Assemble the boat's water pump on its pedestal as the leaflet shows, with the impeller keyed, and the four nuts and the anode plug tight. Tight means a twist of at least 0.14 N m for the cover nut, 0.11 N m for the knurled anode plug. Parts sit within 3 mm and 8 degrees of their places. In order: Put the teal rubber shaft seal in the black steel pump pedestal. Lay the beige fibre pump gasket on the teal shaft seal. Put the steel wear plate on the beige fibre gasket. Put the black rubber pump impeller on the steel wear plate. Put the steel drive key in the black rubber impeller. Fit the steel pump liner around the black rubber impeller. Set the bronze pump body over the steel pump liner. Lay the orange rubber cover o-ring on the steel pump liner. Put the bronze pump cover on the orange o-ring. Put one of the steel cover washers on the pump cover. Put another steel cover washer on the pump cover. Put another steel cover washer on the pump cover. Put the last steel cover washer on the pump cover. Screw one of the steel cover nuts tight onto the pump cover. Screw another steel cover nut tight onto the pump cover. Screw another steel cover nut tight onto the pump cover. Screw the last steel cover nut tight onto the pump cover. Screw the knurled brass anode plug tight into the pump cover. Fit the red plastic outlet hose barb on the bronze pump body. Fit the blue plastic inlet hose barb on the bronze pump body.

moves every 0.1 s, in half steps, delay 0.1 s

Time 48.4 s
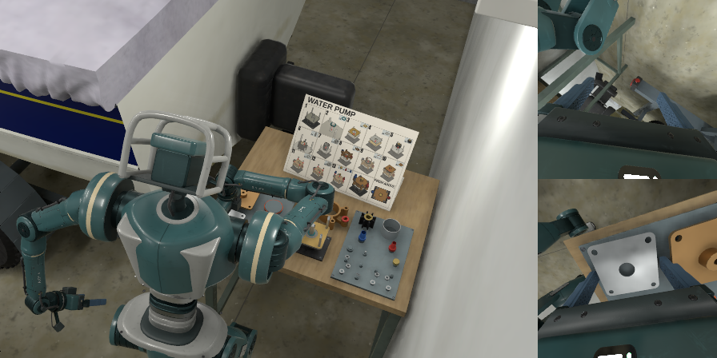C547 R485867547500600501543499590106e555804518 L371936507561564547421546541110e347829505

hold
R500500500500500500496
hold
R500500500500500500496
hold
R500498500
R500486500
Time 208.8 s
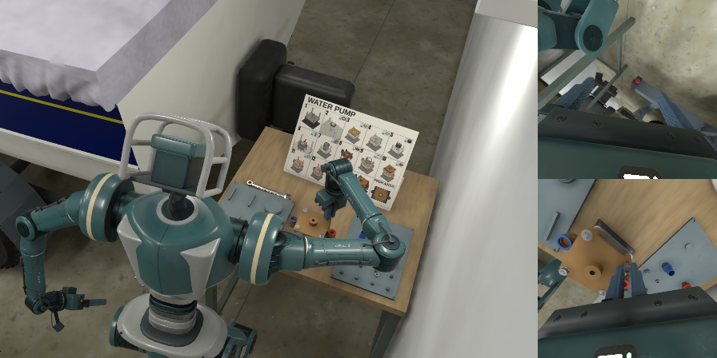C547 R569842534500600501594499534012e593791462 L371937507561564547421546541110e346829505

R501502496497622500500e501494498
R501502496497622500500
R501502496499622502500
R501502496500622500500
R501502496497622500500
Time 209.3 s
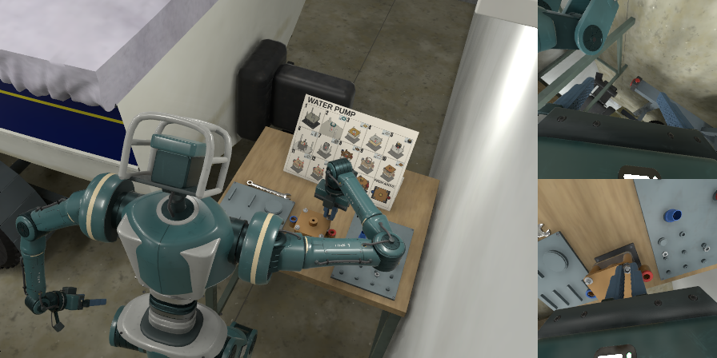C547 R569842533501600501573500431012e593791462 L371937507561564547421546541110e346829505

R501502496497622500500
R502502494497622500500
R501502496497622500500
R503502497497622500500
R501502496497622500500
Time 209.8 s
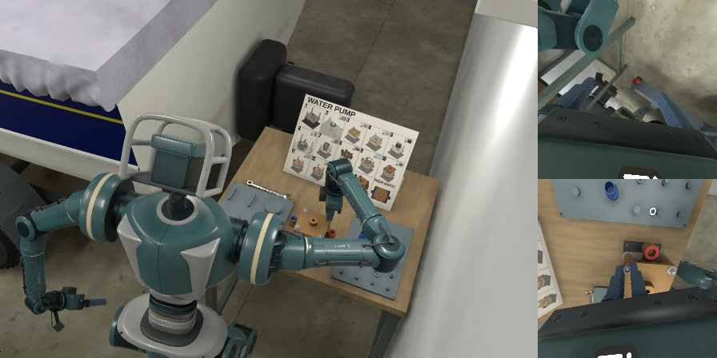C547 R569842533500600500471500404012e593792462 L371937507561564547421546540110e346829505

R501502496498616499500e501494498
R501502496498574499500
hold
R501500496499506502500
hold
